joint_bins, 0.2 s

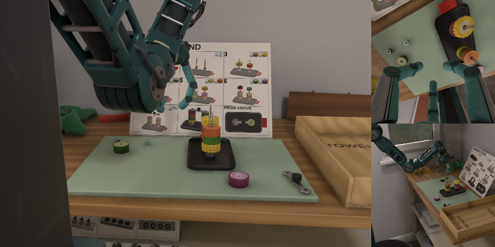R joints 19 33 95 32 -100 140, 557 -103 146, 0 0 -100, -82 -57 0, 48, tips 0 -33 152, 28 16 153, -28 16 152. Torso joints 714. Camera -232 -166 331, 96 3 -28, 3 -100 0

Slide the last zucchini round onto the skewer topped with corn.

118 125 125 126 137 129 84 128 128 128 128 128 128 128 128 128 128
